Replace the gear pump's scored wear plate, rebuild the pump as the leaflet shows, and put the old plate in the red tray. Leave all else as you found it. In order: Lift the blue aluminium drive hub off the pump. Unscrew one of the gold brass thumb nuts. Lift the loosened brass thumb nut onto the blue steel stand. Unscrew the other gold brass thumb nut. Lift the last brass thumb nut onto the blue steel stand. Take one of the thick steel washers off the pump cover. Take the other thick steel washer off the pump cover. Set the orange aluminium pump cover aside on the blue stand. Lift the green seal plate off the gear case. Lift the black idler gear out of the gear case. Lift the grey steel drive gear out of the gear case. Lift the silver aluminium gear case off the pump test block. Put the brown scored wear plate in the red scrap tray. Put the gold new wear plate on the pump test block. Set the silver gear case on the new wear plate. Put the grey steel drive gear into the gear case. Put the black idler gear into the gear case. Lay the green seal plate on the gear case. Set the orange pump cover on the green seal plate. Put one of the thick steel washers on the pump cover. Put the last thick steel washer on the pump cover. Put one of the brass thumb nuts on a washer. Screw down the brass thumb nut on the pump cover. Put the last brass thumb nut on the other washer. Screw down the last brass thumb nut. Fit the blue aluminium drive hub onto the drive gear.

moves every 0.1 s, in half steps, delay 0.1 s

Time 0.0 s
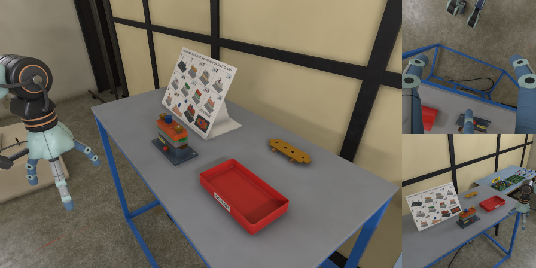C532 R417599363500600499455500589142t500418647i571541647m429541647e373529288

hold
R500496500
R500486500e497488500
R500474500e497472500
R500462500e496460502
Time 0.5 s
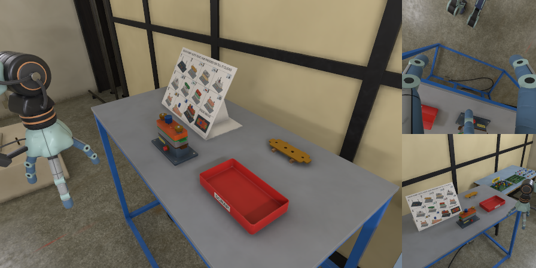C532 R416596363500600499455500589142t500418647i571541647m429541647e373528288

R500454500e496458502
R500448500e497460500
R500454500e499462501
R501458501e499460501
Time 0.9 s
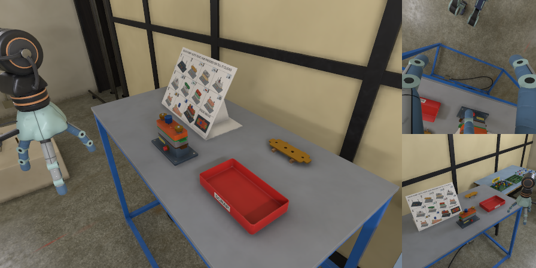C532 R416585363500600499455500590142t500418647i571541647m429541647e372517288

R501460501e499460501
R501458501e497460500
R500456500e499460499
R500460500e499458499
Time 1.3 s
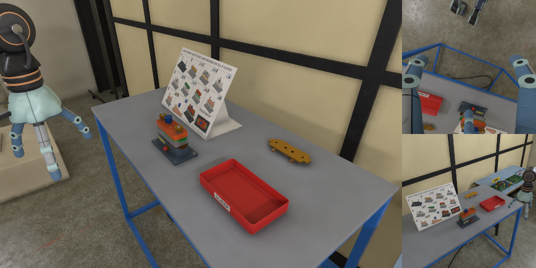C532 R417576363500600499455500590142t500418647i571541647m429541647e372509289

R500458500e497456500
R501460501e499456501
R501458501e499456501
R500458500501500499500e497454500
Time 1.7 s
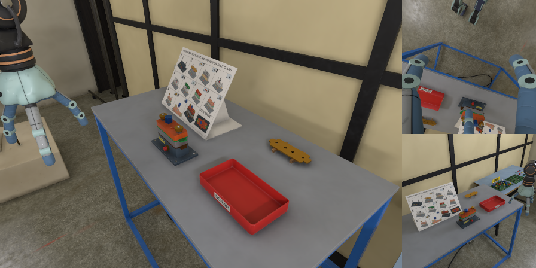C532 R417568363500600499455500590142t500418647i571541647m429541647e372501289

R500458500e497452500
R500464500500500500500e499452501
R500476500e499454504
R500488500499500501500e500468503
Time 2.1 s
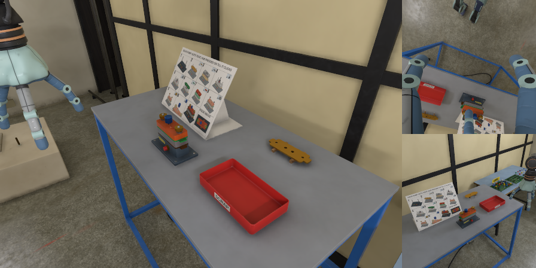C532 R417559363500600500455500589142t500418647i571541647m429541647e371491289

R499498499
hold
hold
hold
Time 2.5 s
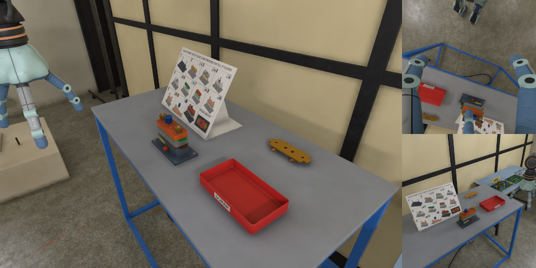C532 R416559363500600499455501590142t500418647i571541647m429541647e371487289

hold
R507504510500510500500t500511500i491495500m509495500
R507512518500522500500t500512500i490494500m510494500
R513526535500542500500t500511500i491495500m509495500
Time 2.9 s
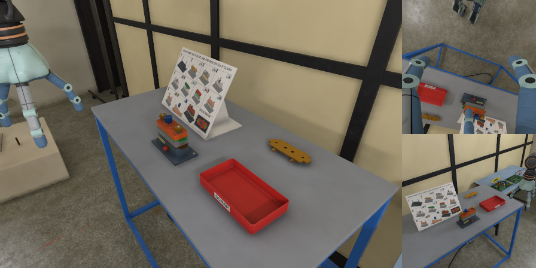C532 R417560365500600499463501593130t500427647i563537647m437537647e372487291

R521538548500562500500t500507499i491495499m509495499
R527546559500574500500t500506500i491495500m509495500
R527548565503580500500t500505500i491495500m509495500
R527550565503582500500t500506500i490494500m510494500
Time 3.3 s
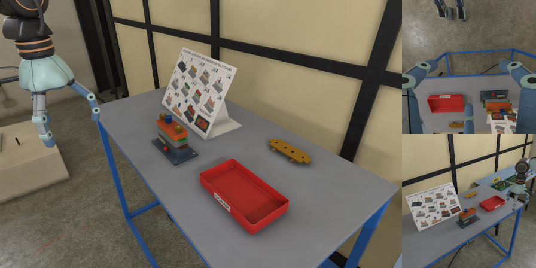C532 R422569376499600499514501599109t500435647i553531647m447531647e379489303

R527550565501584499500t500507500i490494500m510494500
R528552566501584499500t500508500i490494500m510494500
R528550566503584500500t500508500i490494500m510494500
R527550565503582500500t500508500i490494500m510494500
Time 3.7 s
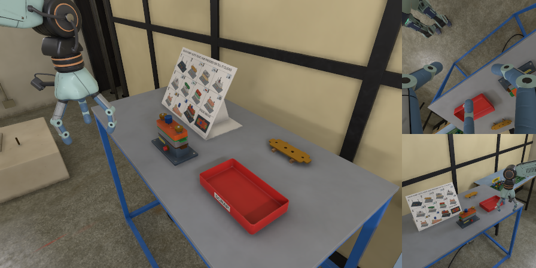C532 R428580390499600499569501572084t500444647i541524647m459524647e387494318

R527550565501582499500t500508500i489494500m510494500
R525548560501578499500t500508500i489494500m511494500
R524542553503570500500t500511500i489494500m511494500
R516530538503552500500t500512500i495497500m506497500
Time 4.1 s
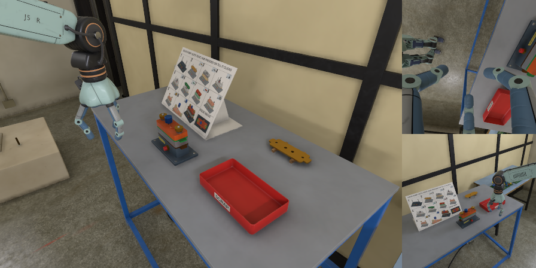C532 R433591403500600500597501522058t500455647i529517647m471517647e394501331

R510518524501530499500t500512500i495497500m505497500
R503506511501514499500t500512500m503498500
R500500503t500505499i492496498m508496498
Rt500518493i475486487m525486487
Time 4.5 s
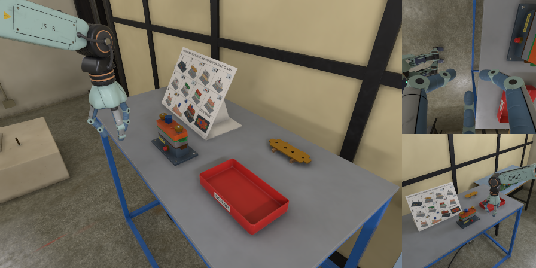C532 R435593407500600500600500508040t500469647i523514647m477514647e395503334

Rt500507498i492496497m508496497
Rt500501501i506503502m493503502
Rt500494504 B506504500
B516510500
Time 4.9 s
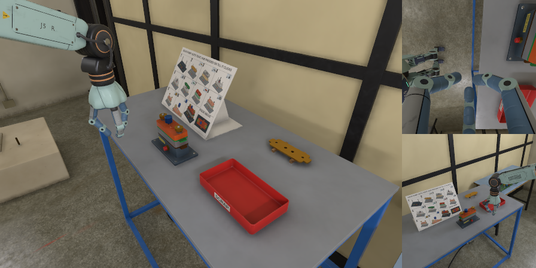C532 R435593407500600501600500508031t500474646i519511645m480511645e396503334

B528516500
Ri502501501m499501501 B539522500
B547527500
B551530500
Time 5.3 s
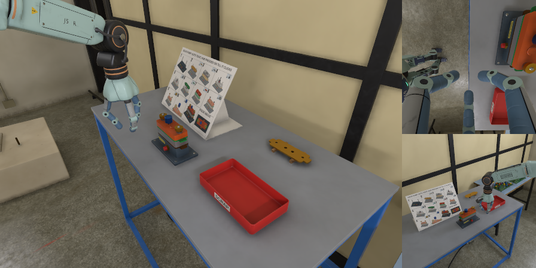C532 R445593422500600501600500508038t500473647i523513647m476513647e405503349

B553531500
B554532500
B551530500
B544526500
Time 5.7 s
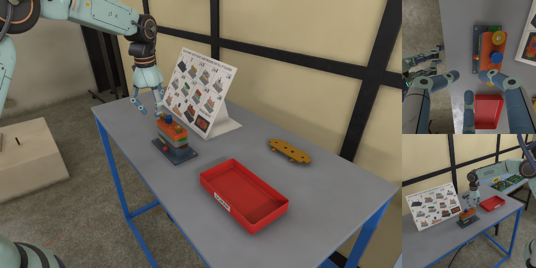C532 R460593445500600500600500508038t500473647i523513647m477513647e420503372

B536521501
B526515501
B515509500
hold
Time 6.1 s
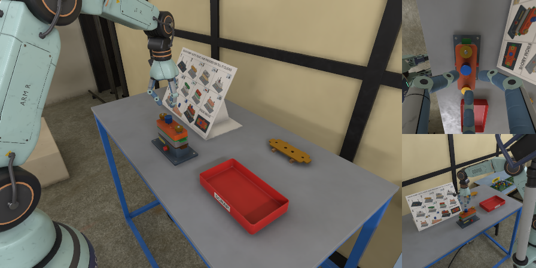C532 R467594457500600500600500508038t500473647i523513647m477513647e427503384

hold
hold
hold
hold
